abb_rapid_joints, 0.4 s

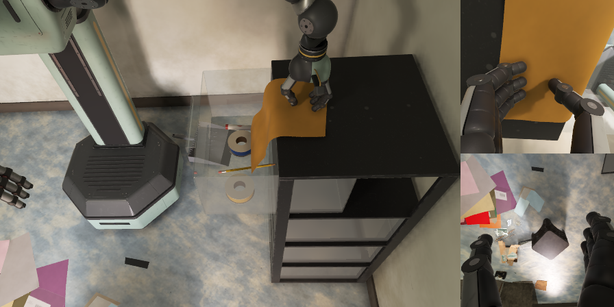R joints 121 -8 -116 70 -71 39 78, 554 78 938, 0 0 -100, 0 100 0, 126, tips 0 -75 145, 23 74 147, 0 74 147, -23 74 147. L joints -36 140 -71 79 35 48 -134, 281 770 898, 0 -1 -100, 4 -100 1, 29, tips 0 25 145, 23 -23 146, 0 -23 147, -23 -23 147. Torso joints 609. Camera 896 646 1560, -57 -7 -82, -2 100 -8
T_ROB_R: MoveAbsJ [120.6,-8.4,-116.4,70.4,-71.0,38.6,78.2], vmax, fine, tool0;
T_ROB_R: g_MoveTo 126.1;
T_ROB_R: Set_thumb [0.0,-75.3,145.1];
T_ROB_R: Set_index [23.0,73.6,146.7];
T_ROB_R: Set_middle [0.0,73.6,146.7];
T_ROB_R: Set_ring [-23.0,73.6,146.7];
T_ROB_L: MoveAbsJ [-35.7,140.2,-70.5,79.4,34.8,48.1,-134.4], vmax, fine, tool0;
T_ROB_L: g_MoveTo 29.4;
T_ROB_L: Set_thumb [0.0,24.6,144.9];
T_ROB_L: Set_index [23.0,-23.2,146.5];
T_ROB_L: Set_middle [0.0,-22.5,146.6];
T_ROB_L: Set_ring [-23.0,-23.1,146.7];
Set_torso [609.3];

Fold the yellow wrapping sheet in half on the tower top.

T_ROB_R: MoveAbsJ [120.6,-8.6,-116.4,70.2,-71.0,38.7,78.2], vmax, fine, tool0;
T_ROB_L: MoveAbsJ [-35.8,133.8,-68.7,69.4,34.4,53.2,-133.7], vmax, fine, tool0;
T_ROB_L: g_MoveTo 31.6;
T_ROB_L: Set_thumb [0.0,25.0,145.0];
T_ROB_L: Set_index [23.0,-23.5,146.6];
T_ROB_L: Set_middle [0.0,-23.9,147.5];
T_ROB_L: Set_ring [-23.0,-22.4,147.1];
